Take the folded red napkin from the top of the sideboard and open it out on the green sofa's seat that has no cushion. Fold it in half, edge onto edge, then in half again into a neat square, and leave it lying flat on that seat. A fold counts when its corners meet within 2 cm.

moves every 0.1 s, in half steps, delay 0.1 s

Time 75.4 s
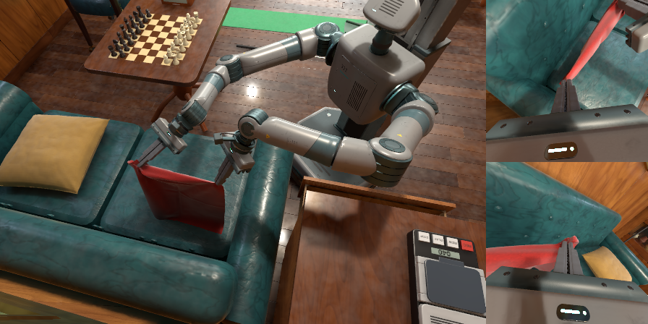C561 R401713364424540449436465569002e479708478 L473715346456587477455500589002e580652327

R523600602503508471500 L527596603507496488500e454530527
R524600603501508470500 L527596603507496488500e452532530
R524600603501508470500 L527596603506496489500e449536533
R524600603500508472500 L527596603506498489500e447538536
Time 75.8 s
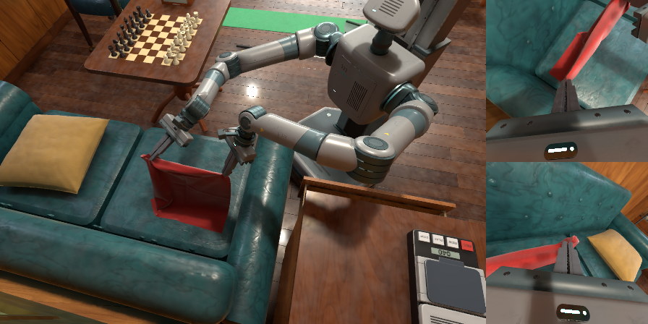C561 R405729379429551453434475571002e478715492 L477730362462590479453500588002e573656332

R524600603503508471500 L527598603507498488500e447540539
R524602603505508468500 L527598600510498485500
R524602600508508468500 L527600600510496482500
R522604599511508465500 L526602597511496480500
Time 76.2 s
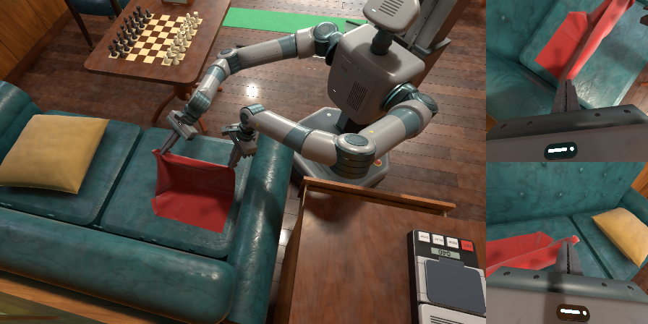C561 R408745395435563456434484574002e479721504 L481746378468593483452500588002e564663338

R522606599512508463500 L526602597512496479500
R524604597512508463500 L526602597512496479500e447572549
R524604597512508463500 L526602597512496479500e448572553
R522602596512508466500 L525602598512496479500e451576556
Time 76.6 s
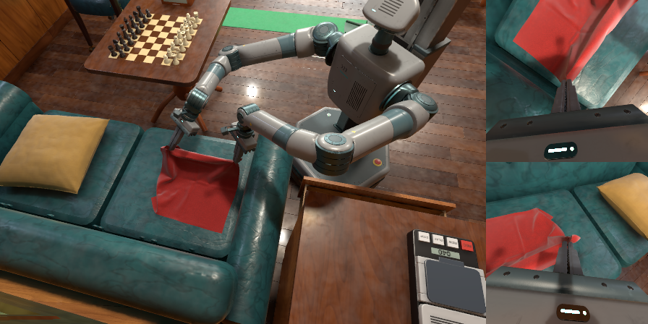C561 R411763412449578464435493576002e480724513 L485765396481598488450501587002e556673346

R523598594512508466500 L525600596514496480500e454580556
R522592590513508469500 L525594593514496480500e460578555
R519580583513506472500 L524582587512496482500
R516570578513504477500 L522570580511498483500
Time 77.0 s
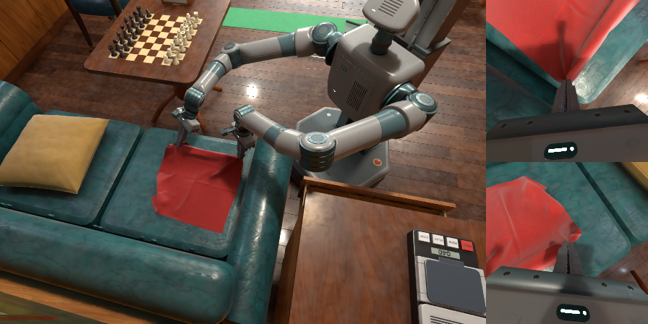C561 R414777425460587470438498578002e482727520 L488779409491599494448501586002e549685355

R511558569512502482500 L518558572509500486500
R510548560510500488500 L518548564506500489500
R507536548508500491500 L516534550505500494500
R503524534 L513522534
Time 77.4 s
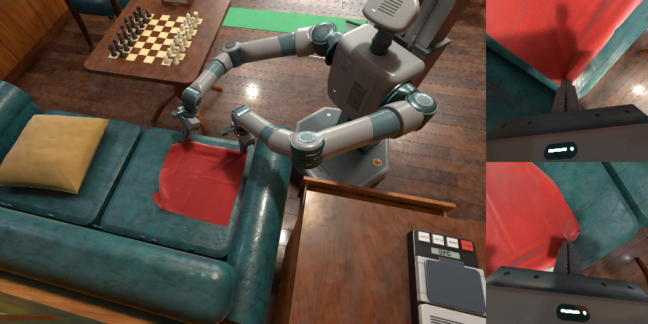C561 R416788437470592476438500579002e483728524 L491789421499600499448501585002e545693362

L508512519
R500504510
hold
hold
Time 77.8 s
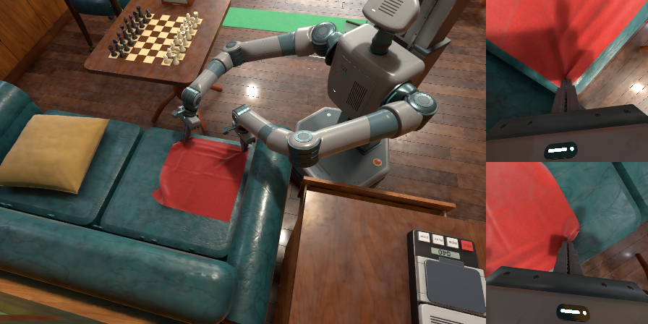C561 R416790439471593477438500579002e484729525 L492791424499600500448500585002e545694363

R500496500 L504498498
hold
R500496500500500500510
R497496500501500498500
R490500502506500492505
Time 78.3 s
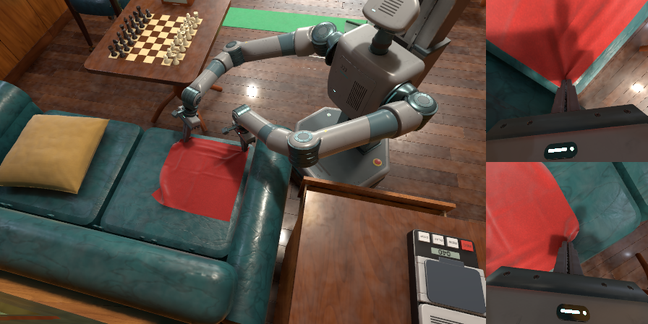C561 R416790439471593477438500579012e484729525 L492791424500600500448500585002e545695363

R481502505514500483500
R470504509520500475500
R463502514523500472500
R463500519522500474500
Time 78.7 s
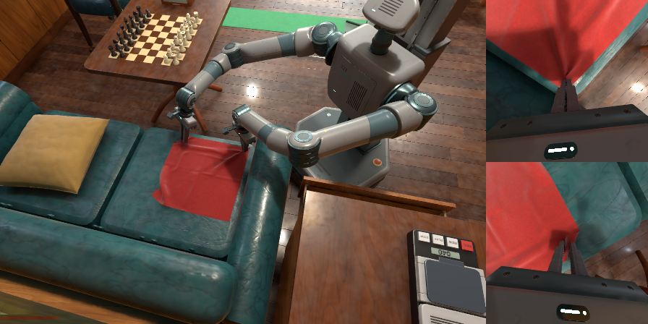C561 R413791440480597484438500579015e481726514 L492791424500600500448500585002e545694363

R467498522518500478500
R475500521514500486497
R482504516509500492500
R491504511
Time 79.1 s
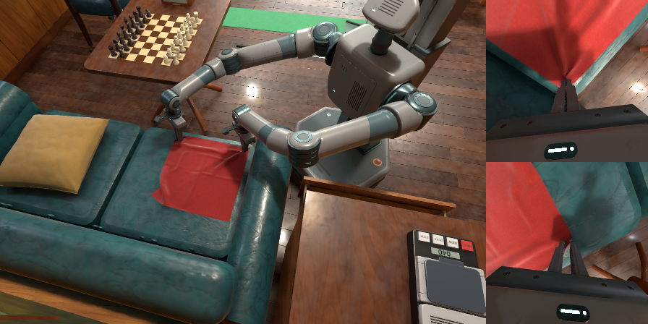C561 R407791444492599493438501579012e479722501 L492791424500600500448500585002e545694363

R496506505
hold
hold
hold
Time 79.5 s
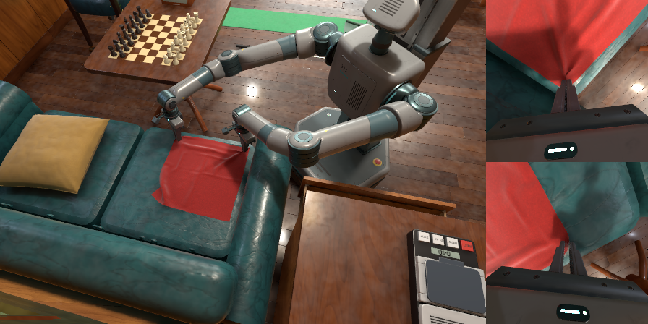C561 R406792444493600494438500579013e479721500 L492791424500600500448500585002e545694363

R500506503
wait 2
R499500502
R500490500
R498476496499506504504
R496458492495514512500
R496442486489524520504
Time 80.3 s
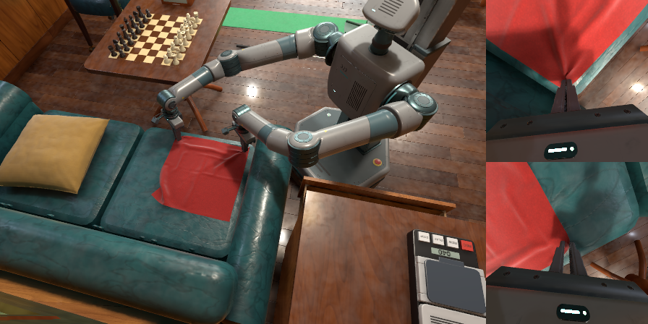C561 R406790444492600494439500579017e479720501 L492791424500600500448500585002e545695363

R494438482484530526500
R492444481483532527503
R494452482485528524500
R496466486489522517500
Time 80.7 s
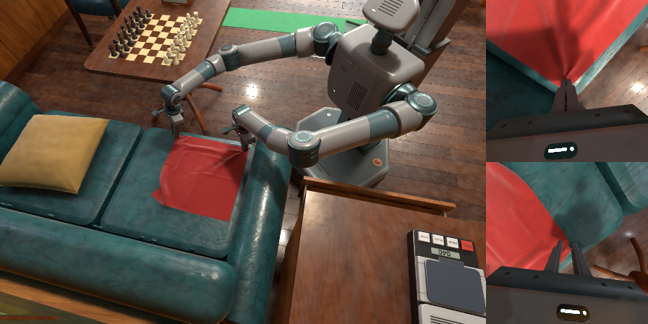C561 R405781442478597489452499588024e479720510 L492791424500600500448500585002e545694363

R499478492
R501488496496506505500
hold
hold
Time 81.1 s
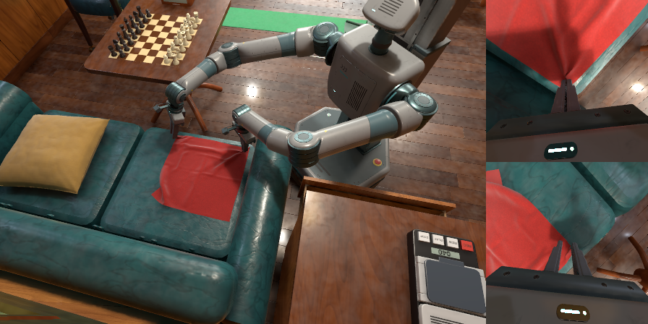C561 R404778440472595488459500591024e479720513 L492791424500600500448500585002e545694363

R502498501
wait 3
R502498501
hold
hold
R502502504501506496496
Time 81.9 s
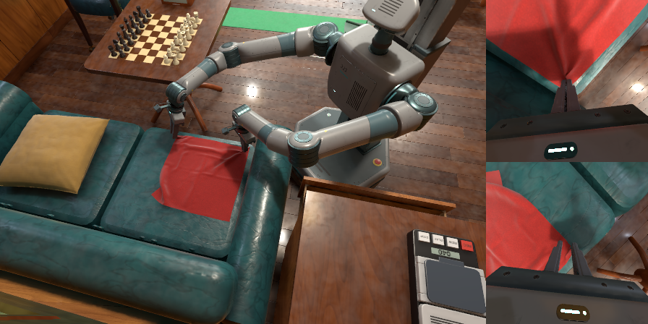C561 R404778440471595487459500591024e479720513 L492791424500600500448500585002e545694363

R501508508502512491488
R501516514506522484500
R502522517507530479495
R503526518508536475500
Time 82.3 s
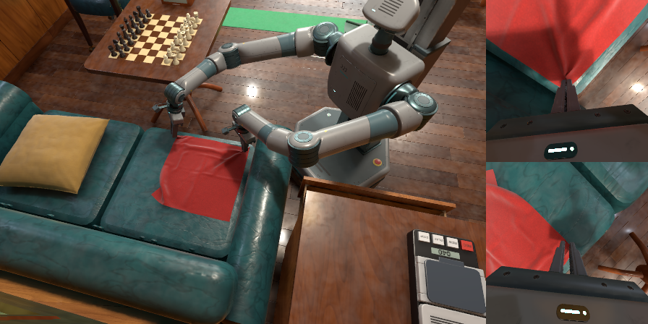C561 R404780442476597491466501594004e479720509 L492791424500600500448500585002e545694363

R503528521508538475495
R503528515505532478500
R504526508506524484500
R503526500503516490500
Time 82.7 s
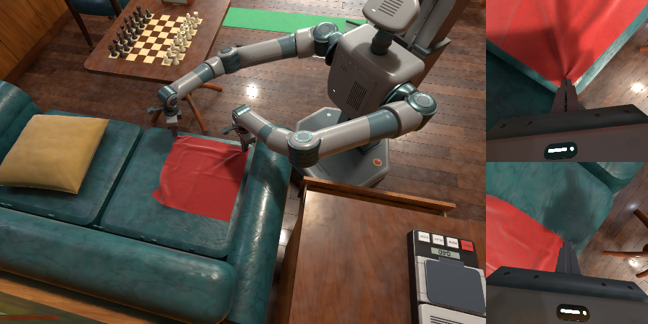C561 R404785445488599497485501599000e479719499 L492791424500600500448500585002e545694363

R501524493
R500522490
R499520489
R499518492
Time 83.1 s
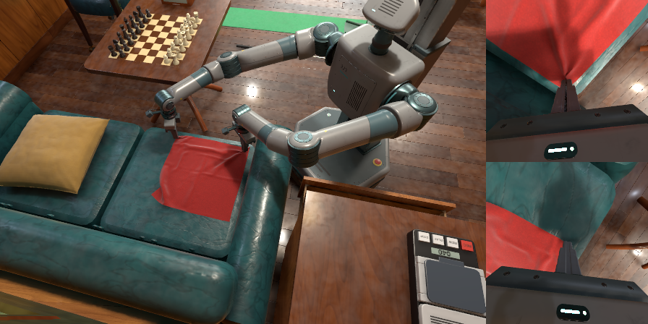C561 R404790444492600499490500599000e479720494 L492791424500600500448500585002e545694363

R501514493
R501510498
R501506498
hold
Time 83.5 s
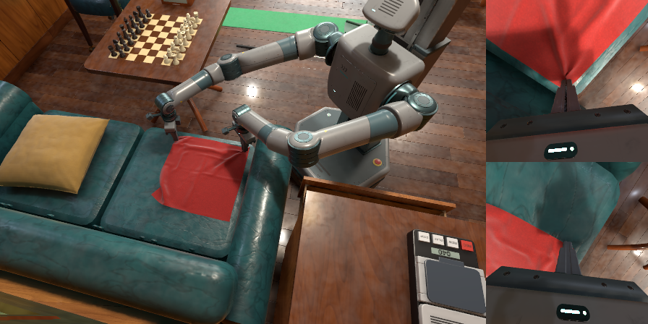C561 R403791443491600499490500599000e479720492 L492791424500600500448500585002e545694363

R503508500
hold
hold
hold
R503506500 L500498500500500500515
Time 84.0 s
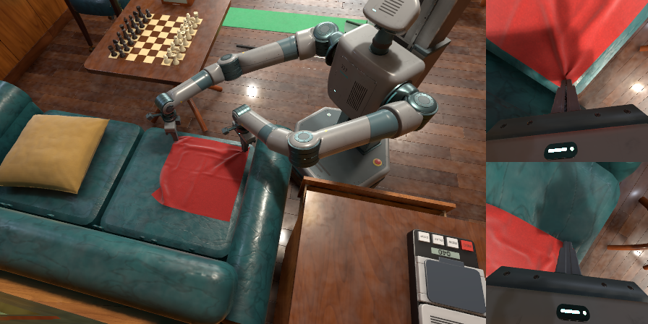C561 R403791443491600499490500599000e479720492 L492791424500600500448500585002e545695363

R503500500
R503488500500500503500 L502492501500500500521
R500468497500502510500 L502478501
R497444495499504517510 L501460498
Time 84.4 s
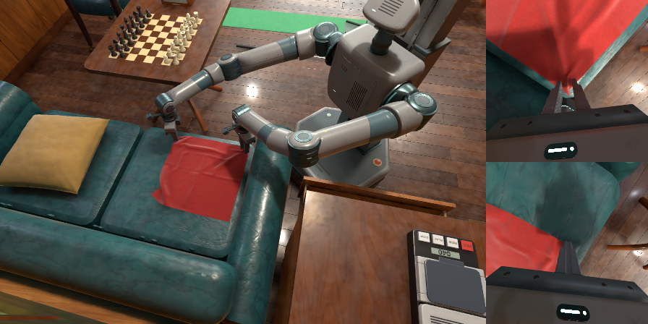C561 R403790443489599499490500600000e479720493 L492789424500600500448500585025e545694363

R496428489498508524507 L498444493501506498500
R497426479498510527512 L493438484501514496500e503468497
R495438468497512529500 L486438470499526492500e504476495
R493450458499512530511 L480442458499536489500e500480503
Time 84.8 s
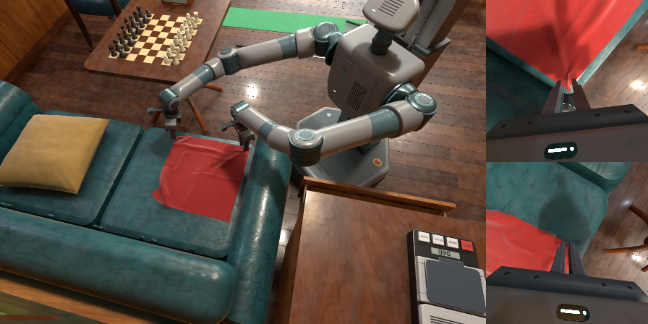C561 R402779439474597499496499600020e478718501 L491780421502600500455501589025e545689362

R493456452499514530500 L478446448499542486500
R492462450500514531507 L476450444500546484500
R490462446500516531500 L477454440500548484500
R488466439500516531500 L479460431501548486500
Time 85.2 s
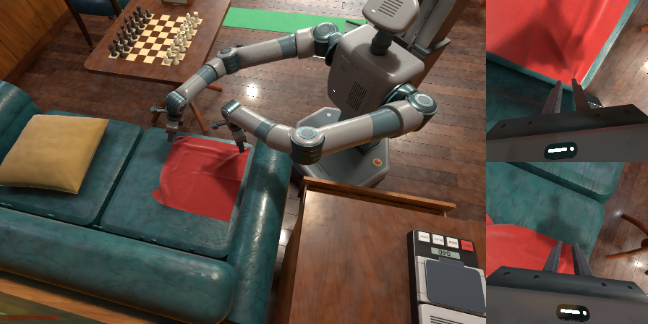C561 R401773431459591502504499600027e478718500 L487773412510599498479504598025e546687362

R484480422501518530500 L483478414501548486500
R482494405503520531500 L487498396503548487500
R479506390504522529500 L490516380505548488500e511524470
R478510386504524529500 L492524374503546490500
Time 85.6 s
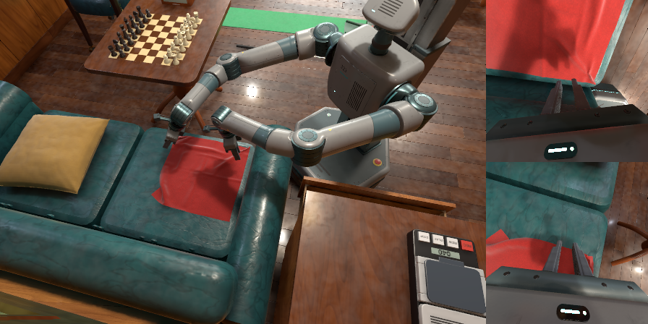C561 R398773419447585508513500599027e479719486 L484772399516599497502503600025e546690359

R480508398504520527500 L495522390505540491500
R485506420503516521500e539492371 L497516412502532494500
R491502451503510515500e529490415 L499510445501520496500
R496498476
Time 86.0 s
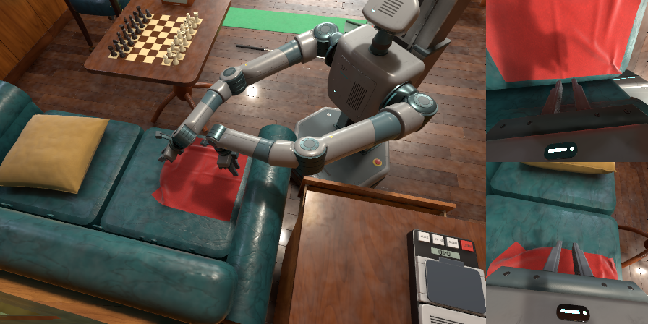C561 R395774405439578515523500597027e485717465 L483775383520598496522500598025e548693355

hold
L503498497500502500500
L501498498
hold
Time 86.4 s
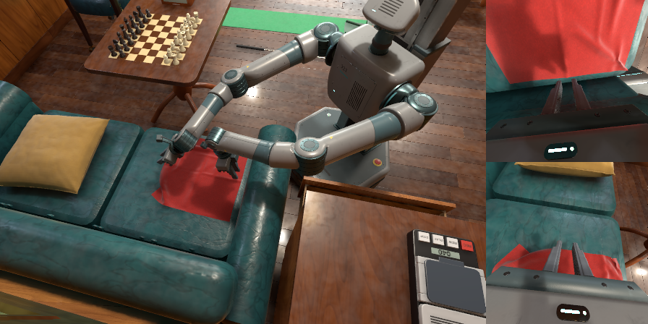C561 R394774404437576516524500597027e485717463 L483775382520598495524500597025e548693355

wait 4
R503496503 L502498501
hold
hold
L502498501
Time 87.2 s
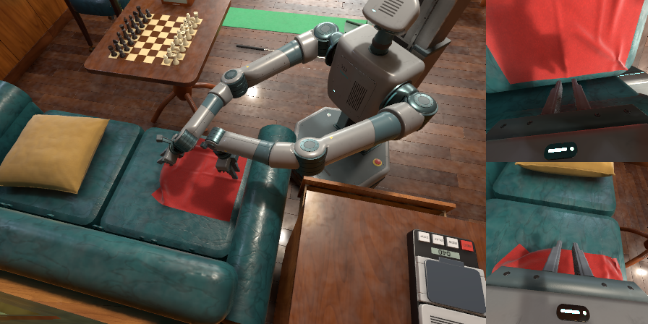C561 R394774404437576516524500597027e485717463 L483775382520598495524500597025e548693355

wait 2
R500498490500492503496
R498498477501482506486
R495500459500470510500
R492500444499460514494
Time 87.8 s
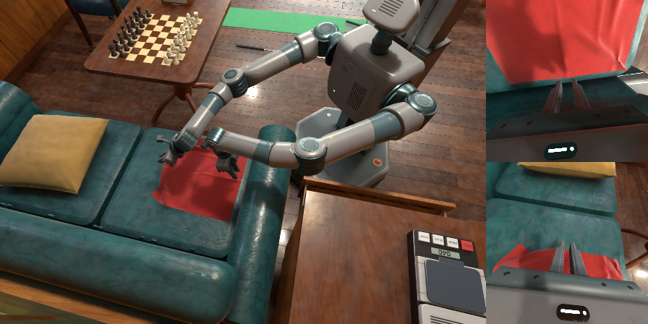C561 R394774402435575513519500598013e485718465 L483775382520598495524500597025e548693355

R491502436500454516500
R490502430500450518495
R495508418499450520500
R497516407498450522500
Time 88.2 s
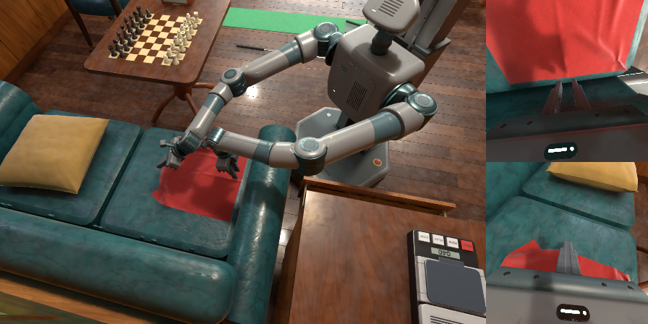C561 R392775390427568494491500600000e484720468 L483775382520598495524500597025e548693355

R501526392495452522500
R502534385494454523500
R503542396493460521500
R501548418494470516500
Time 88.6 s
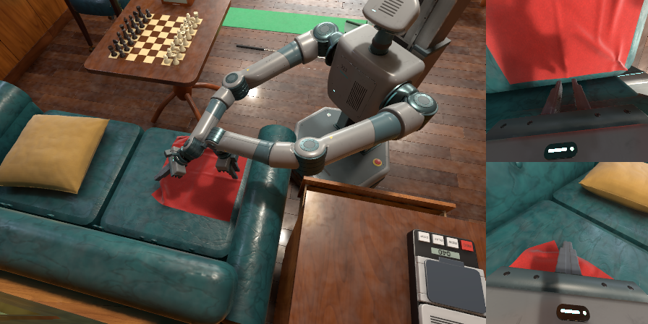C561 R392780375424561476469500595000e488725462 L483775382520598495524500597025e548693355

R498546446497482510500
R497538469
R499524486
hold
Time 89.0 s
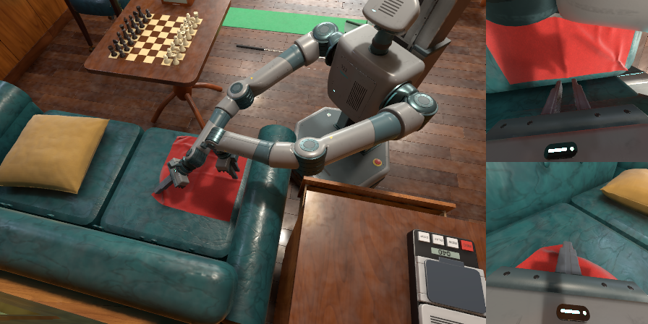C561 R391787366424556467460500591000e493729454 L483775382520598495524500597025e548693355

hold
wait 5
R504496501
hold
hold
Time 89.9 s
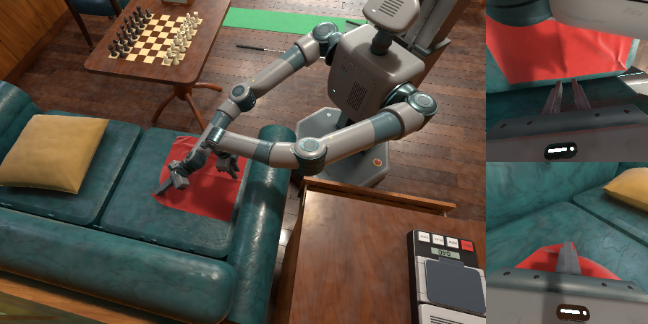C561 R391788366424556467459500591000e493729454 L483775382520598495524500597025e548693355

hold
R503500503
R503502503
R503506503e507498485
R501508498500498500500e511496483
R497506495497492503500e508498484
